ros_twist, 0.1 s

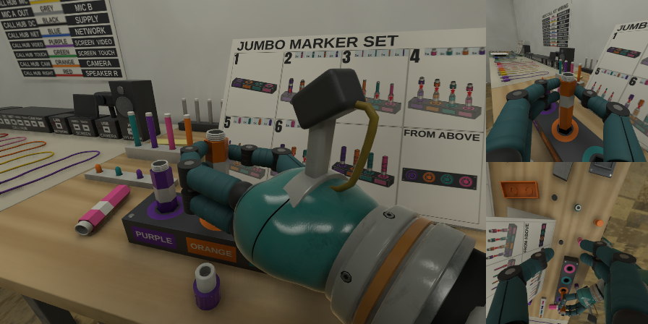R 504 -74 242, 0 -1 -100, -76 -65 0, 39, tips 0 -29 145, 12 28 146, -12 28 146. L 306 201 123, 27 96 0, 96 -27 0, 19, tips 0 19 144, 12 -18 146, -12 -18 146. Base. Head 40 25. Camera 174 59 205, 70 58 -42, 64 -77 0

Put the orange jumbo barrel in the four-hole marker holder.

right_twist: {linear: {x: 0.000, y: 0.000, z: 0.000}, angular: {x: 0.00, y: 0.00, z: 0.00}}
right_gripper: {position: 0.039}
right_thumb: {thumb_x: 0.000, thumb_y: 0.000, thumb_z: 0.000}
right_index: {index_x: 0.000, index_y: 0.000, index_z: 0.000}
right_middle: {middle_x: 0.000, middle_y: 0.000, middle_z: 0.000}
left_twist: {linear: {x: -0.004, y: -0.003, z: -0.013}, angular: {x: 0.00, y: 0.00, z: 0.00}}
left_gripper: {position: 0.004}
left_thumb: {thumb_x: 0.000, thumb_y: 0.000, thumb_z: 0.000}
left_index: {index_x: 0.000, index_y: 0.000, index_z: 0.000}
left_middle: {middle_x: 0.000, middle_y: 0.000, middle_z: 0.000}
cmd_vel: {linear: {x: 0.000, y: 0.000}, angular: {z: 0.00}}
head: {pan: 0.00, tilt: 0.00}
